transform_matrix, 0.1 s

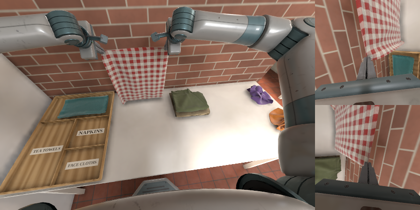R 750 -129 1294, 78 2 -62, 62 1 78, 2. L 750 216 1294, 78 0 -62, -62 0 -78, 2. Base. Head -7 51. Camera 133 -8 1573, 63 -7 -78, -11 -99 0
right matrix: -0.022 0.621 0.784 0.750 1.000 0.005 0.024 -0.129 0.011 0.784 -0.621 1.294; gripper: 0.002
left matrix: 0.005 -0.621 0.784 0.750 -1.000 -0.004 0.004 0.216 0.001 -0.784 -0.621 1.294; gripper: 0.002
base: 0.000 0.000 0.000
head: -0.114 0.884

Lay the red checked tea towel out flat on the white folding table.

right matrix: -0.012 0.726 0.688 0.691 1.000 0.007 0.011 -0.133 0.003 0.688 -0.726 1.238; gripper: 0.000
left matrix: 0.014 -0.724 0.689 0.688 -1.000 -0.005 0.015 0.221 -0.007 -0.689 -0.724 1.239; gripper: 0.000
